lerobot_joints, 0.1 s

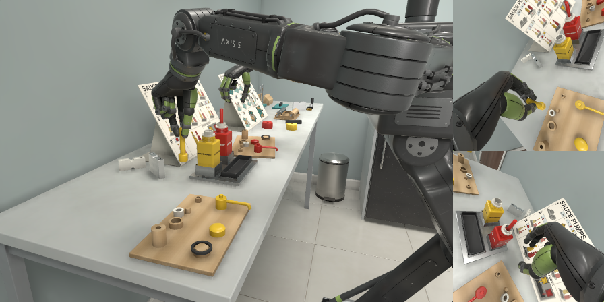R joints 111 53 -109 107 90 -46 18, 515 -156 212, 5 3 -100, 77 64 6, 40, tips 14 20 124, 24 74 125, 6 74 125, -10 40 66, -22 39 60. L joints 89 69 -79 98 98 -63 -12, 509 305 210, 0 0 -100, -76 65 0, 2, tips 15 -36 124, 24 -53 126, 6 -54 125, -10 -43 56, -22 -42 51. Torso joints 455. Base. Camera 232 896 372, 27 -91 -31, -96 -29 0
{"right_j1.pos": 111.3, "right_j2.pos": 52.5, "right_j3.pos": -108.5, "right_j4.pos": 107.1, "right_j5.pos": 89.9, "right_j6.pos": -45.8, "right_j7.pos": 17.6, "right_grip.pos": 41, "right_thumb_x.pos": 14.5, "right_thumb_y.pos": 19.6, "right_thumb_z.pos": 123.9, "right_index_x.pos": 24.1, "right_index_y.pos": 74.2, "right_index_z.pos": 125.1, "right_middle_x.pos": 6.0, "right_middle_y.pos": 74.5, "right_middle_z.pos": 125.0, "right_ring_x.pos": -10.0, "right_ring_y.pos": 40.1, "right_ring_z.pos": 65.9, "right_little_x.pos": -21.6, "right_little_y.pos": 39.2, "right_little_z.pos": 59.9, "left_j1.pos": 89.0, "left_j2.pos": 68.5, "left_j3.pos": -78.9, "left_j4.pos": 97.8, "left_j5.pos": 98.3, "left_j6.pos": -63.4, "left_j7.pos": -12.1, "left_grip.pos": 3, "left_thumb_x.pos": 15.2, "left_thumb_y.pos": -36.0, "left_thumb_z.pos": 124.2, "left_index_x.pos": 24.1, "left_index_y.pos": -52.8, "left_index_z.pos": 125.6, "left_middle_x.pos": 5.9, "left_middle_y.pos": -54.0, "left_middle_z.pos": 125.5, "left_ring_x.pos": -10.1, "left_ring_y.pos": -43.3, "left_ring_z.pos": 55.7, "left_little_x.pos": -21.7, "left_little_y.pos": -41.7, "left_little_z.pos": 50.6, "t1.pos": 454.6, "forward.pos": 0.0, "left.pos": 0.0, "turn_left.pos": 0.0}

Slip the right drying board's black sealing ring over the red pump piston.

{"right_j1.pos": 109.2, "right_j2.pos": 60.1, "right_j3.pos": -109.0, "right_j4.pos": 109.2, "right_j5.pos": 90.6, "right_j6.pos": -46.0, "right_j7.pos": 10.8, "right_grip.pos": 48, "right_thumb_x.pos": 14.5, "right_thumb_y.pos": 16.3, "right_thumb_z.pos": 123.9, "right_index_x.pos": 24.1, "right_index_y.pos": 77.6, "right_index_z.pos": 125.1, "right_middle_x.pos": 6.0, "right_middle_y.pos": 77.7, "right_middle_z.pos": 125.0, "right_ring_x.pos": -10.0, "right_ring_y.pos": 40.1, "right_ring_z.pos": 65.9, "right_little_x.pos": -21.5, "right_little_y.pos": 39.3, "right_little_z.pos": 59.2, "left_j1.pos": 90.7, "left_j2.pos": 63.4, "left_j3.pos": -78.3, "left_j4.pos": 99.1, "left_j5.pos": 95.2, "left_j6.pos": -64.9, "left_j7.pos": -4.8, "left_grip.pos": 0, "left_thumb_x.pos": 16.2, "left_thumb_y.pos": -46.7, "left_thumb_z.pos": 121.0, "left_index_x.pos": 22.6, "left_index_y.pos": -48.1, "left_index_z.pos": 123.3, "left_middle_x.pos": 5.4, "left_middle_y.pos": -47.9, "left_middle_z.pos": 122.6, "left_ring_x.pos": -10.2, "left_ring_y.pos": -43.5, "left_ring_z.pos": 55.5, "left_little_x.pos": -21.3, "left_little_y.pos": -41.7, "left_little_z.pos": 50.6, "t1.pos": 454.9, "forward.pos": 0.0, "left.pos": 0.1, "turn_left.pos": 0.0}
